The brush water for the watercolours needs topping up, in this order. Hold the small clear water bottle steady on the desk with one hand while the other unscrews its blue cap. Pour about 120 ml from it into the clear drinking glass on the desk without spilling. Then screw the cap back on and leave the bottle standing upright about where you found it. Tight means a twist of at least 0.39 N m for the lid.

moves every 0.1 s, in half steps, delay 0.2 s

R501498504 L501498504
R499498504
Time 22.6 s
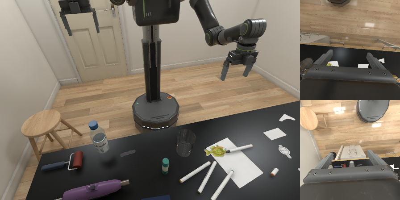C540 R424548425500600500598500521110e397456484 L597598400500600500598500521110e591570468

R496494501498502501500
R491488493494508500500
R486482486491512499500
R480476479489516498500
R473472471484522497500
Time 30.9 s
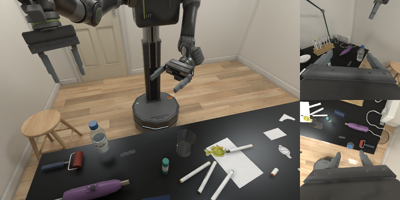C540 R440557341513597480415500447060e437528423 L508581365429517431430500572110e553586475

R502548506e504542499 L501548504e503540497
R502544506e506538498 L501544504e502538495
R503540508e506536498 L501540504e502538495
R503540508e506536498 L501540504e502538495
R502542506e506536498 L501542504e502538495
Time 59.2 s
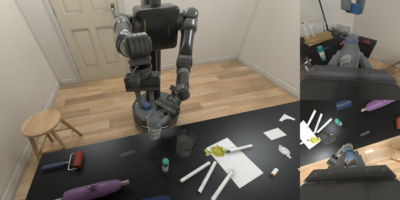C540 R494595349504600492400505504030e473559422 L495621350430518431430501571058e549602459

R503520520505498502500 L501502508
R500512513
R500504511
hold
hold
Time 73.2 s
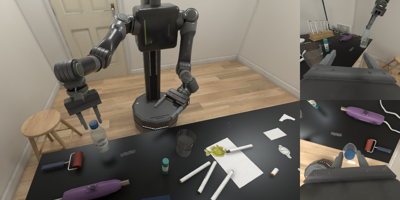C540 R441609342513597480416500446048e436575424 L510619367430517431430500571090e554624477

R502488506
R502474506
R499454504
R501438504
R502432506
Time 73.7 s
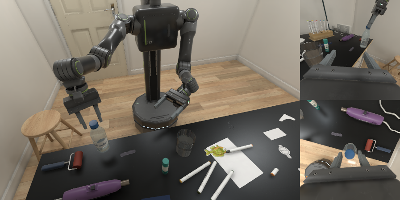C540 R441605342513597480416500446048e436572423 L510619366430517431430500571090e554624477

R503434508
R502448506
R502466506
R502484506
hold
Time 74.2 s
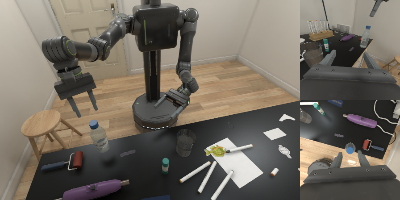C540 R441590342513597480416500446048e438561422 L510619367430517431430500571090e554624477

hold
hold
hold
R503498508
R505500507
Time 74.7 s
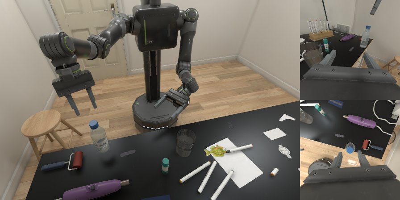C540 R441589342513597480416500446048e438561422 L510619366430517431430500571090e554624477

R503500508
hold
hold
hold
hold
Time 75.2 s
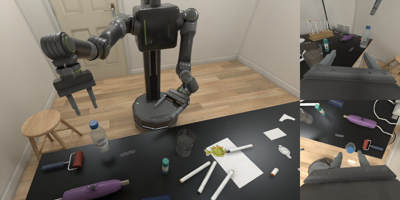C540 R441589342513597480416500446048e437562422 L510619367430517431430500571090e554624477

hold
hold
hold
hold
hold
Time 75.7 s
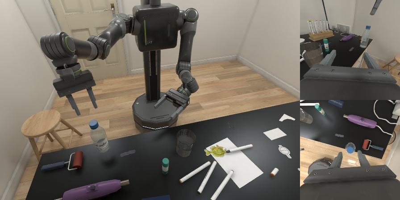C540 R441589342513597480416500446048e437562422 L510619367430517431430500571090e554624477

hold
hold
hold
hold
hold
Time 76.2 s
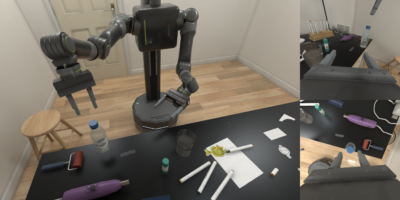C540 R441589342513597480416500446048e437562422 L510619367430517431430500571090e554624477

hold
hold
hold
hold
hold
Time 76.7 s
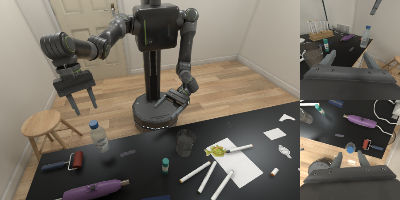C540 R441589342513597480416500446048e437562422 L510619367430517431430500571090e554624477

done
